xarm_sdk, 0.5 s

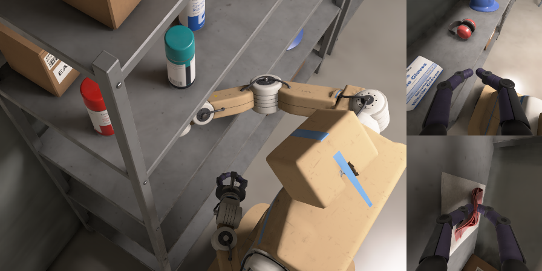R 655 36 989, 84 19 -50, 49 11 87, 2, tips 0 -9 147, 0 10 148. L 298 -73 769, 36 -67 -65, -88 -47 0, 4, tips 0 11 146, 0 -9 147. Camera 8 523 2578, 23 -34 -91, -83 -56 0
right.set_servo_cartesian([655.5, 36.2, 989.5, 120.0, 0.1, 102.8])
right.set_gripper_position(11)
right.move_thumb(0.0, -8.7, 147.2)
right.move_index(0.0, 9.5, 147.5)
left.set_servo_cartesian([297.7, -73.1, 769.3, -179.9, -49.5, -62.0])
left.set_gripper_position(26)
left.move_thumb(0.0, 11.0, 146.2)
left.move_index(0.0, -9.5, 146.5)

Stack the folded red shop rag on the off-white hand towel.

right.set_servo_cartesian([655.1, 36.2, 992.8, 120.0, 0.1, 102.8])
right.set_gripper_position(162)
right.move_thumb(0.0, -21.7, 146.1)
right.move_index(0.0, 20.9, 146.5)
left.set_servo_cartesian([297.7, -73.0, 769.4, -179.9, -49.4, -62.0])
left.set_gripper_position(28)
left.move_thumb(0.0, 11.3, 146.1)
left.move_index(0.0, -9.8, 146.7)
